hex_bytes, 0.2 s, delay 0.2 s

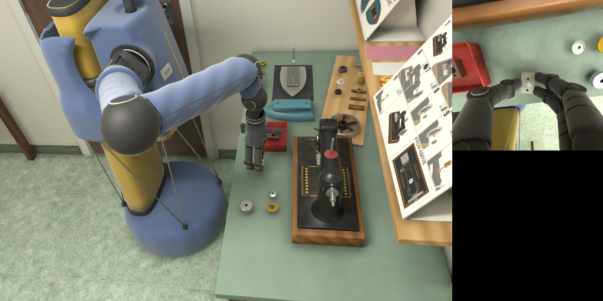R 18 967 923, 0 100 0, -32 0 -95, 20, tips 0 -22 176, 15 21 178, -15 21 178. Base. Camera 1801, -7 70 71, 100 9 0

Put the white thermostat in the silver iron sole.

8007FF7E5800800800F6C8007F380D80080D80780081A80E800800800
